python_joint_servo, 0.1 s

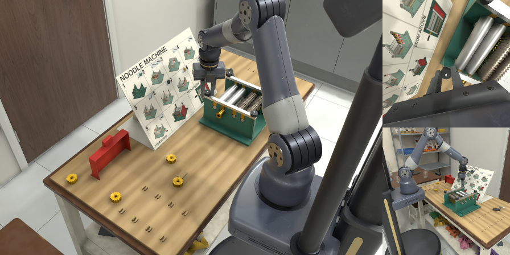R joints 35 43 83 0 54 19, 453 -275 903, 0 0 -100, -81 -59 0, 24. Torso joints 505. Base. Camera -36 744 1791, 35 -64 -69, -87 -49 1
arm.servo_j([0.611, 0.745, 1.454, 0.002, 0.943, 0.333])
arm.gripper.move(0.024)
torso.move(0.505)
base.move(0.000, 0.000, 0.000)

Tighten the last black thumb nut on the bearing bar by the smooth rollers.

arm.servo_j([0.611, 0.744, 1.455, 0.002, 0.943, 0.840])
arm.gripper.move(0.000)
